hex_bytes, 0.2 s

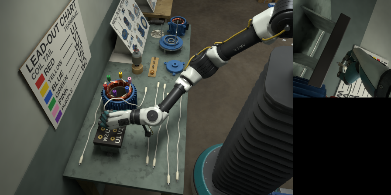R -186 767 550, -73 23 65, -68 -9 -73, 1, tips 19 35 106, 18 56 109, 7 45 62, -10 43 56, -22 42 51. Base. Camera 911, 0 77 64, 100 0 0

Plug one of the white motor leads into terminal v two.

8087F980780B8057D9FFF800800800800800800800800800800800800800800800800800800
